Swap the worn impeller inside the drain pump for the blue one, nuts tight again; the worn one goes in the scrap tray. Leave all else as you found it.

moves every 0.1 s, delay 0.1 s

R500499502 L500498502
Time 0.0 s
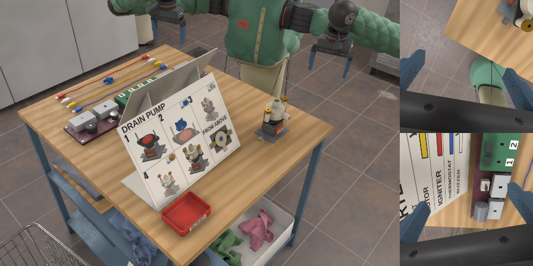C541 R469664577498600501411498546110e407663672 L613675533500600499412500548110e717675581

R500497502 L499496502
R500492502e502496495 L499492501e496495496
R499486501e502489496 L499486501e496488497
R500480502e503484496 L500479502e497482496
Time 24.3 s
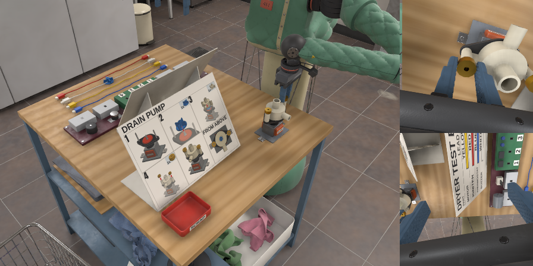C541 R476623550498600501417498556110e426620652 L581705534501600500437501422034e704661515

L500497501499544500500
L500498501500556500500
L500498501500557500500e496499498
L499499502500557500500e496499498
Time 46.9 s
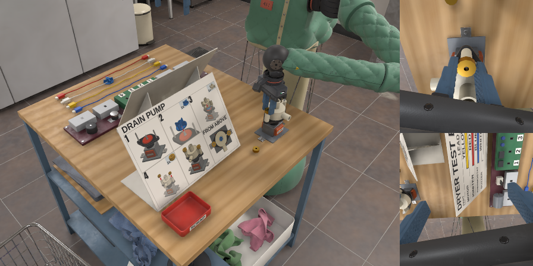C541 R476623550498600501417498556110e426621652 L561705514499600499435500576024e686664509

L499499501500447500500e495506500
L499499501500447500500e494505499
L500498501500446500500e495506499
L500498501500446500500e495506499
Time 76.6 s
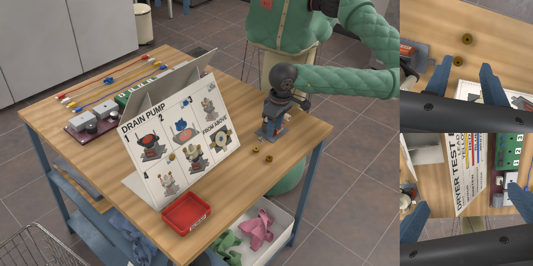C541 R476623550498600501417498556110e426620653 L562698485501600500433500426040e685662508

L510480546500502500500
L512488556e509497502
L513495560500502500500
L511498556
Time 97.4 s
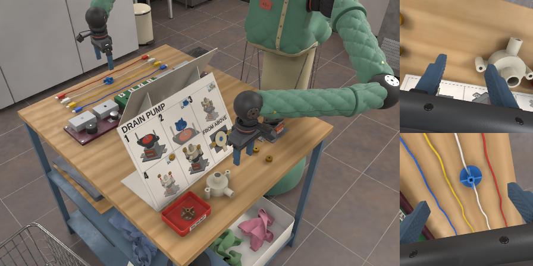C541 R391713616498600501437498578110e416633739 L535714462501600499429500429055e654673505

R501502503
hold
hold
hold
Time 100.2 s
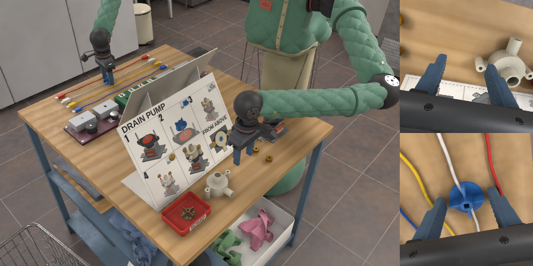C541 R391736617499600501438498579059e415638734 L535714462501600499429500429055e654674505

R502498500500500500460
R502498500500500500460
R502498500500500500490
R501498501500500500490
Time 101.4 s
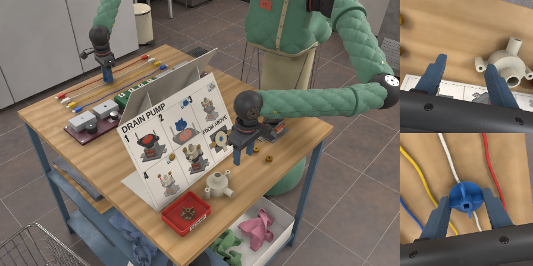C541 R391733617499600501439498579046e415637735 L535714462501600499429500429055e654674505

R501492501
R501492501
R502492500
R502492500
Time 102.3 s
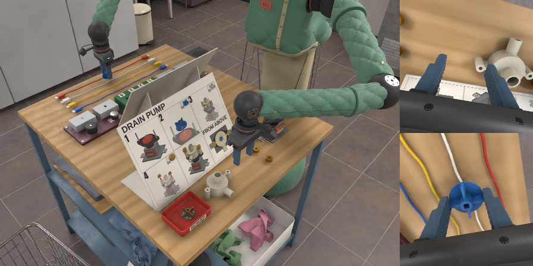C541 R391729617499600501439498579046e415636736 L535714462501600499429500429055e654674505

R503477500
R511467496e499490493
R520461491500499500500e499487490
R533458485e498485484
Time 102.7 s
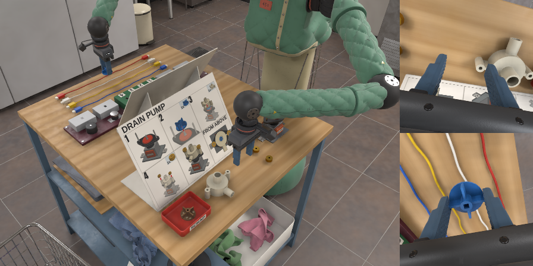C541 R394719616499600501439499579046e416633737 L535714462501600499429500429055e654673505

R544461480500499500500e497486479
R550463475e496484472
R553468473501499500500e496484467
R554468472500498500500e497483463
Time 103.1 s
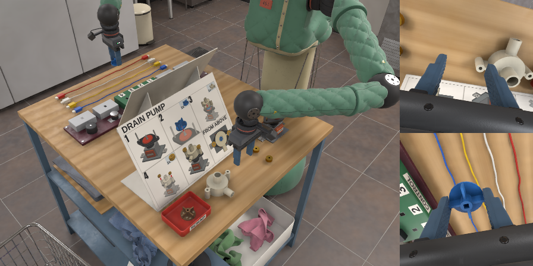C541 R412704607498600501438498578046e415626730 L535714462501600499429500429055e654673505

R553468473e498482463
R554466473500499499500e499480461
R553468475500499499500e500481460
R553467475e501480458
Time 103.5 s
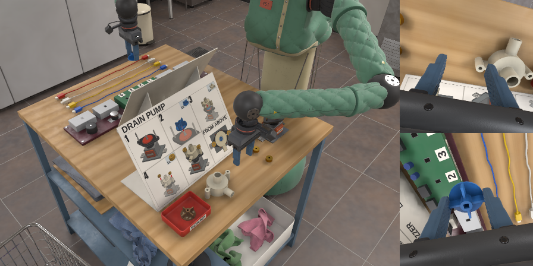C541 R431693596498600501436498577046e415620721 L535714462501600499429500429055e654674505

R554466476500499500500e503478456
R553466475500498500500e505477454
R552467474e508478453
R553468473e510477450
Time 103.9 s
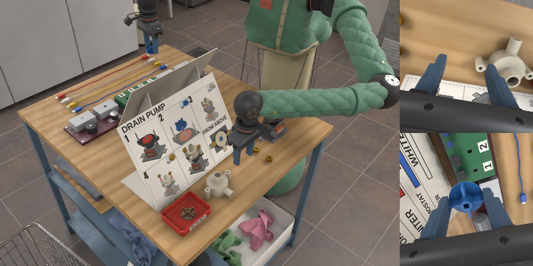C541 R453679586498600501435498576046e416611706 L535714462501600499429500429055e654673505

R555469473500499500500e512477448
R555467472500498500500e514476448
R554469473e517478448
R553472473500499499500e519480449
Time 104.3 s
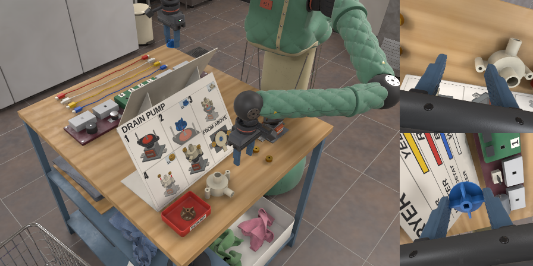C541 R476666574498600501434498575046e421599687 L535714462501600499429500429055e654673505

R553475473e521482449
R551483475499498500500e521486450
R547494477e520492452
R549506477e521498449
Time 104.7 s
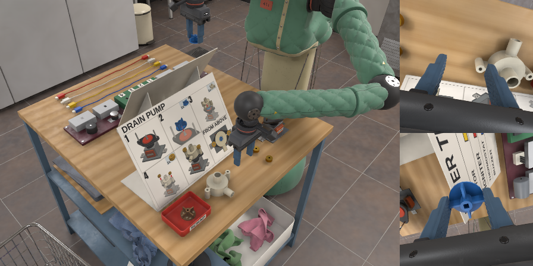C541 R500656561498600501432498573046e432589664 L535714462501600499429500429055e654673505

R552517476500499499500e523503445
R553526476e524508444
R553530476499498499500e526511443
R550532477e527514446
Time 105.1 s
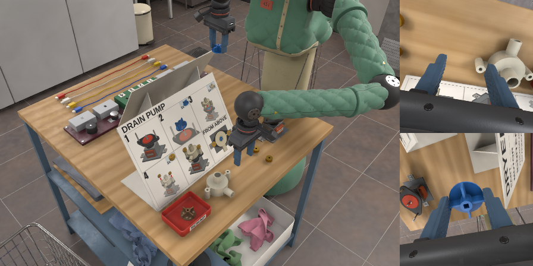C541 R519663551498600502431498573046e440588647 L535714462501600499429500429055e654673505

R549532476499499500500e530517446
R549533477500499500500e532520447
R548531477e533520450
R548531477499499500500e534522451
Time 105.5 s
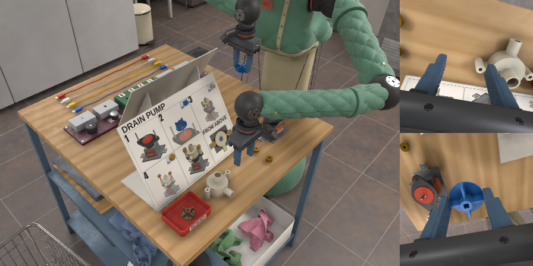C541 R543679539498600502430497571046e456594621 L535714462501600499429500429055e654674505

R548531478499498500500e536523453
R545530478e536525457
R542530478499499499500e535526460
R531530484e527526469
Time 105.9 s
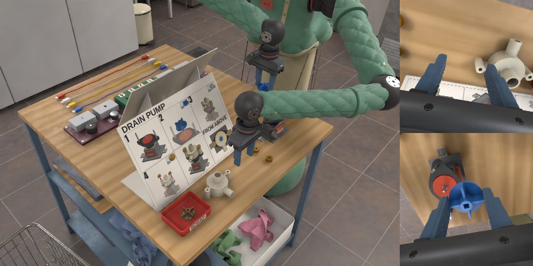C541 R561691530498600502428497570046e468599607 L535714462501600499429500429055e654673505

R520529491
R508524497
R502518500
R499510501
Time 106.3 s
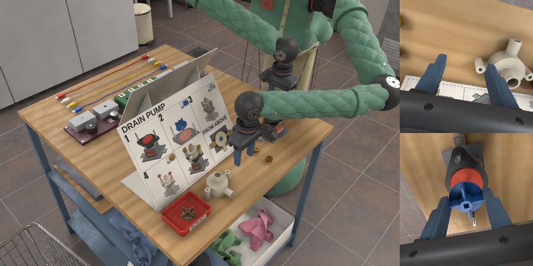C541 R571704525499600501428498570046e476607598 L535714462501600499429500429055e653673505

hold
hold
hold
hold
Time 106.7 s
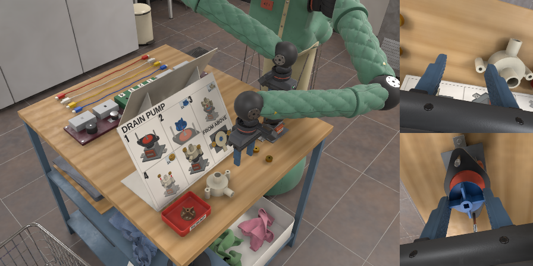C541 R570706525499600501428498570046e476608598 L535714462501600499429500429055e653673505

hold
R498499502
R498499503
hold
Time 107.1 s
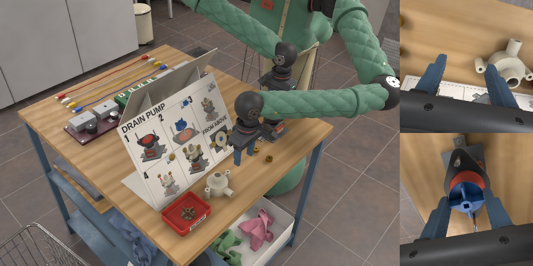C541 R570706525499600501428498570046e476608598 L535714462501600499429500429055e653673505

R499498502
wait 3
R501499502
R501501502
R500503502
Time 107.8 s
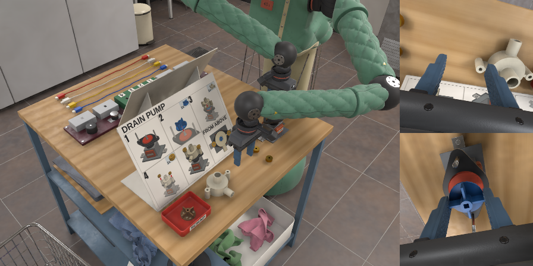C541 R570706525499600501428498570046e476608598 L535714462501600499429500429055e653673505

R500504501
R500504501
R500504501
R500504501
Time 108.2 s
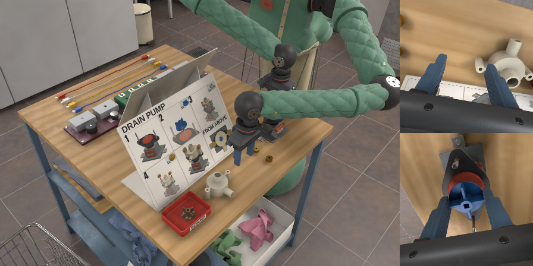C541 R570709525499600501428498570046e476610597 L535714462501600499429500429055e653673505

R499504501
R499504501
R499504501
R499505501
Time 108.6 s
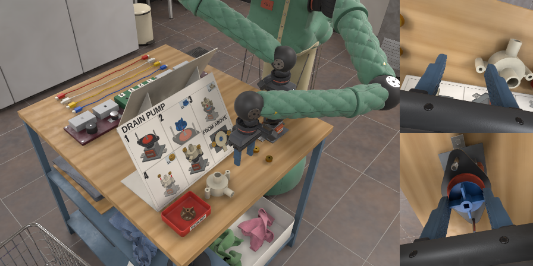C541 R570711525499600501428498570046e476611597 L535714462501600499429500429055e653673505

R499505501
R499505501
R499503501
R499501501
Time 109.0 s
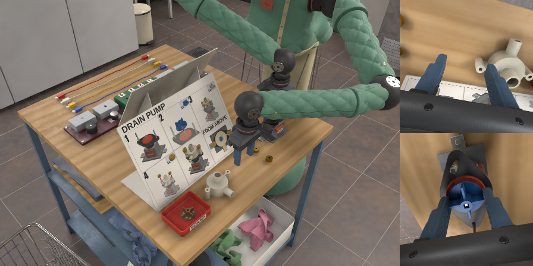C541 R570713525499600501428498570046e476612596 L535714462501600499429500429055e653673505

hold
hold
R500499501
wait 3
R500498502
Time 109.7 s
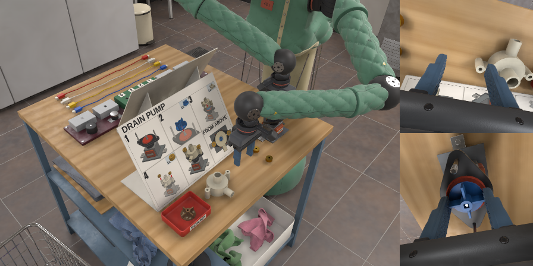C541 R570713525499600501428498570046e476612596 L535714462501600499429500429055e653673505

hold
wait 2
R500498502500500500514
R500498502500500500509
hold
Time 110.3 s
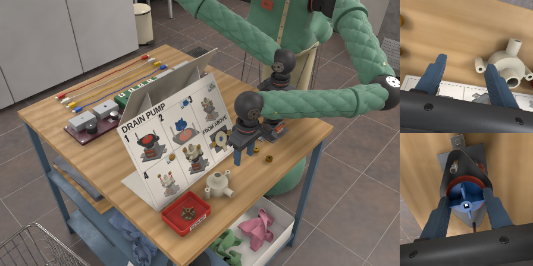C541 R570713525499600501428498570057e476612596 L535714462501600499429500429055e653673505

hold
hold
R499491501
R498482501
R499472501
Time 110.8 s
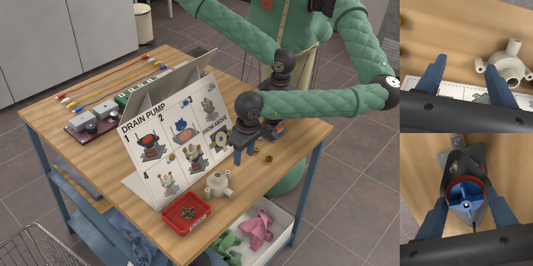C541 R570712525499600501428498570055e476612596 L535714462501600499429500429055e653673505

R498466502
R490464504
R478466507e486488515
R464467511
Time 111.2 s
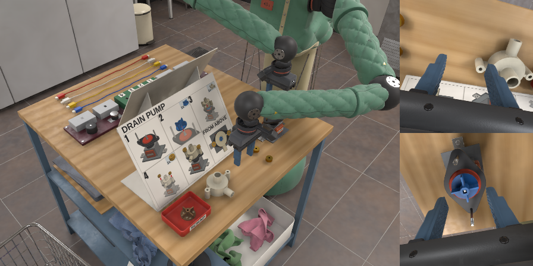C541 R567698526499600501428498570055e472603602 L535714462501600499429500429055e653673505

R452466514
R447465514500501500500
R444463514e468490534
R447463513e471490534
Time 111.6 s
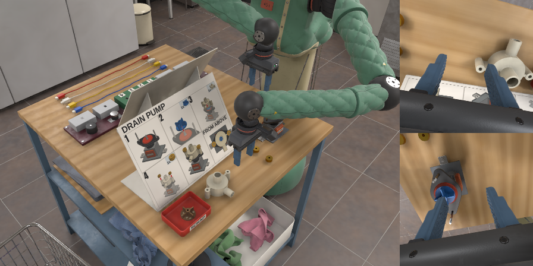C541 R547684531499600501429499570055e457597618 L535714462501600499429500429055e653673505

R448463514e473493534
R449464514e475496534
R446464514e475497535
R445467514e477499533
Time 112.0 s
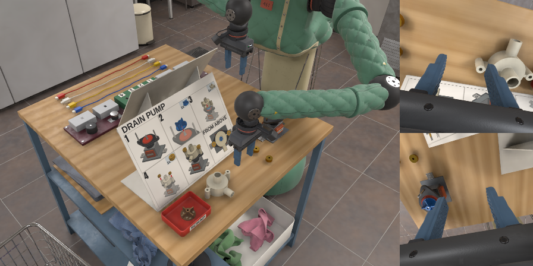C541 R525669536499600501429499570055e445592636 L535714462501600499429500429055e654674505

R445472514e478502531
R449480512e482505526
R455486509e486507520
R466492507
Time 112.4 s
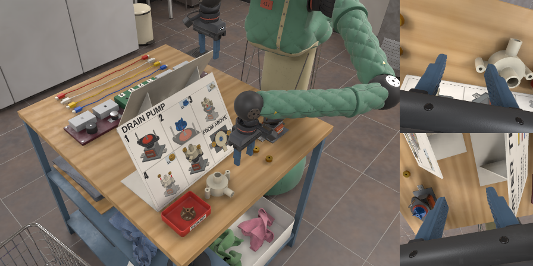C541 R503659541499600501429499570055e437592650 L535714462501600499429500429055e654674505

R477495505
R488497503
hold
hold
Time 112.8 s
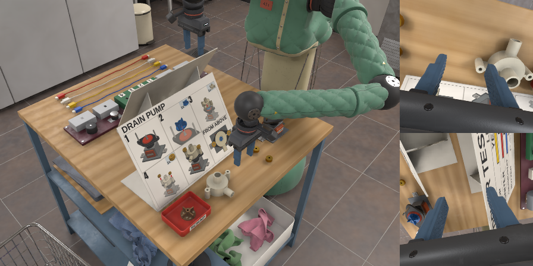C541 R494657542499600501429498570055e435593653 L535714462501600499429500429055e654673505

hold
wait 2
R500499503
hold
R500499502
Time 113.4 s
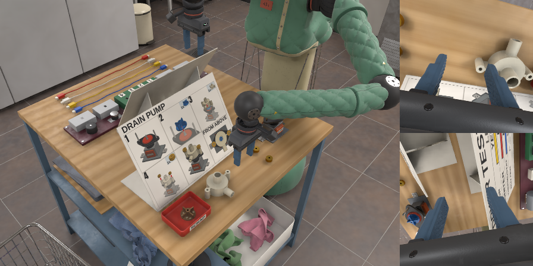C541 R494657542499600501429498570055e435593654 L535714462501600499429500429055e654673505

hold
hold
L491499498500499500495
L481500494
L469501489500498500500
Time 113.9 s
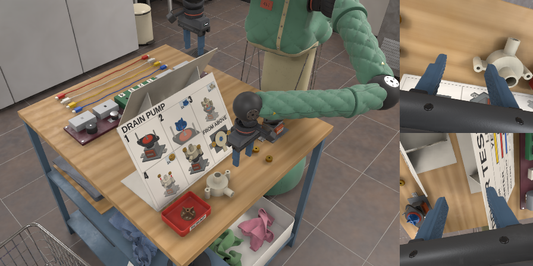C541 R494657542499600501429498570055e434593654 L533714461501600499430500429055e652674505

L464501484500497500500
L463502482
L467503483499498500500e450496504
L478507489
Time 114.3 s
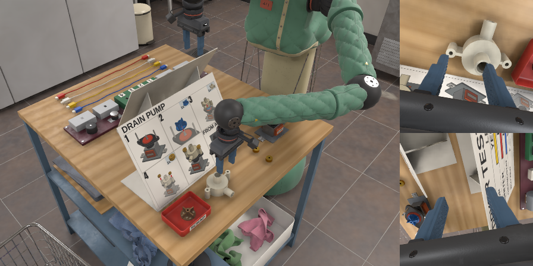C541 R494657542499600501429498570055e435592653 L517717453501600500432501426050e632673505

L489510495499499500500
L496515499
L498516500
L500516500
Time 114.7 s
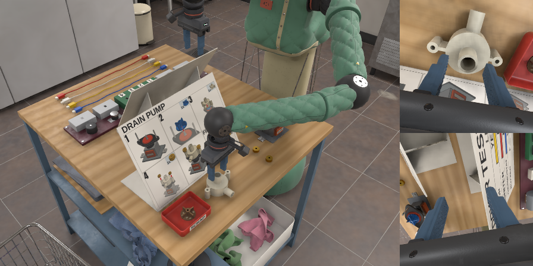C541 R494657542499600501429498570055e434592654 L514722451502600499433501426050e628674506

L500514500
L500508501
hold
hold
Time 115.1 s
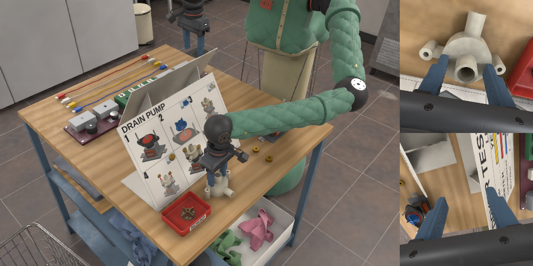C541 R494657542499600501429498570055e434592654 L513727451502600499433501426050e628677507

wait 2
L500499501500500500460
L500499501500500500460
L500498501500500500460
L500498502500500500460
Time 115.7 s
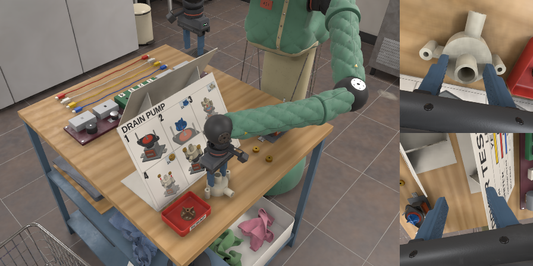C541 R494657542499600501429498570055e434592654 L513727451501600499433500426037e628677507

L500498502500500500473
hold
L501496501
L500488501
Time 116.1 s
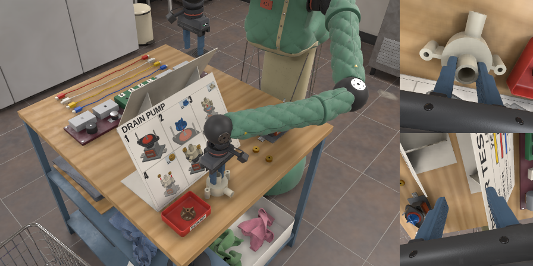C541 R494657542499600501429498570055e434592654 L514727451502600499433501426027e628677507

L500478502
L500468503e490486498
L503462506
L512460515
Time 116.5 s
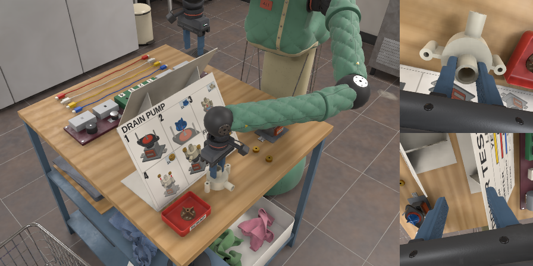C541 R494657542499600501429498570055e435593654 L514716452501600499433500426027e629671505

L521463528
L530469537500501500500
L535474543e535499498
L537477546e537499499
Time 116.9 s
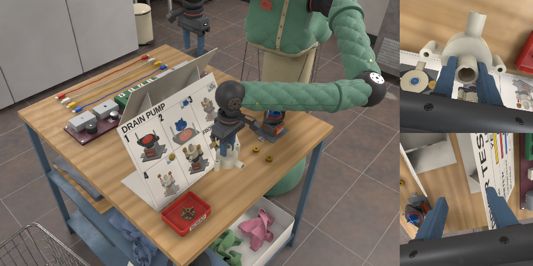C541 R494657542499600501429498570055e435593654 L525703466501600498432499426027e644669504

L538478548e536500501
L537479548501501499500e535494501
L535479546e535481500
L536478548501501499500e534485502
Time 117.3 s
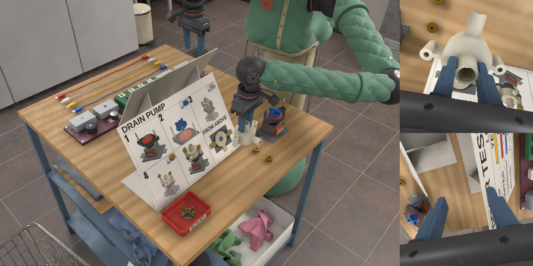C541 R494657542499600501429498570055e434593654 L541694485501600498432500427027e662665504

L537478549501501500500e532492504
L537483550501501500500e531497505
L537490550e530500506
R500498501 L537493551501501499500e529501507
